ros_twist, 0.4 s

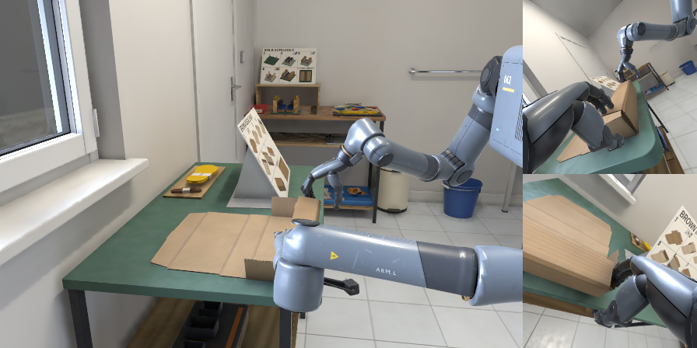R 517 -163 79, -1 0 -100, 97 -26 -1, 60, tips 17 8 123, 27 84 125, 6 85 124, -16 85 121. L 563 165 65, 8 -64 -77, -16 75 -64, 52, tips 17 -12 124, 27 -81 125, 6 -81 124, -16 -81 121. Base. Camera 514 920 489, 15 -94 -29, -99 -16 -1

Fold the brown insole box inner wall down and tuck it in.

right_twist: {linear: {x: 0.005, y: -0.016, z: 0.030}, angular: {x: 0.00, y: 0.00, z: 0.00}}
right_gripper: {position: 0.060}
right_thumb: {thumb_x: 0.000, thumb_y: 0.000, thumb_z: 0.000}
right_index: {index_x: 0.000, index_y: 0.000, index_z: 0.000}
right_middle: {middle_x: 0.000, middle_y: 0.000, middle_z: 0.000}
right_ring: {ring_x: 0.000, ring_y: 0.000, ring_z: 0.000}
left_twist: {linear: {x: 0.000, y: 0.000, z: 0.000}, angular: {x: 0.00, y: 0.00, z: 0.00}}
left_gripper: {position: 0.051}
left_thumb: {thumb_x: 0.000, thumb_y: 0.000, thumb_z: 0.000}
left_index: {index_x: 0.000, index_y: 0.000, index_z: 0.000}
left_middle: {middle_x: 0.000, middle_y: -0.009, middle_z: 0.002}
left_ring: {ring_x: 0.000, ring_y: 0.000, ring_z: 0.000}
cmd_vel: {linear: {x: 0.000, y: 0.000}, angular: {z: 0.000}}
